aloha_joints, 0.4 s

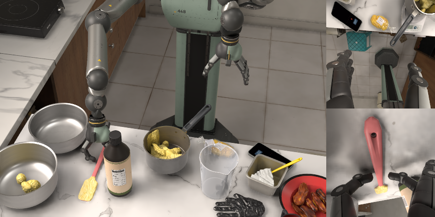R joints 91 22 -111 46 -51 8 32, 805 -237 10, 40 10 -91, -1 99 11, 31, tips 0 -25 129, 23 101 131, 0 24 131, -23 98 133. L joints 135 28 -117 95 -83 39 -120, 532 177 274, 0 0 -100, 0 -100 0, 126, tips 0 76 145, 23 -74 147, 0 -74 147, -23 -74 147. Torso joints 721. Camera 1923 233 1354, -73 -15 -67, -20 98 0
[2.363, 0.481, -2.050, 1.660, -1.457, 0.674, -2.094, 1.00, 0.000, 0.076, 0.145, 0.023, -0.074, 0.147, 0.000, -0.074, 0.147, -0.023, -0.074, 0.147, 1.590, 0.378, -1.931, 0.805, -0.893, 0.147, 0.557, 0.25, 0.000, -0.025, 0.129, 0.023, 0.101, 0.131, 0.000, 0.024, 0.131, -0.023, 0.098, 0.133, 0.721]

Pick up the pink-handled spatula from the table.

[2.362, 0.480, -2.051, 1.659, -1.457, 0.674, -2.095, 1.00, 0.000, 0.076, 0.145, 0.023, -0.074, 0.147, 0.000, -0.074, 0.147, -0.023, -0.074, 0.147, 1.573, 0.391, -1.920, 0.813, -0.876, 0.141, 0.564, 0.25, 0.000, -0.025, 0.129, 0.023, 0.103, 0.129, 0.000, 0.023, 0.131, -0.023, 0.103, 0.129, 0.721]
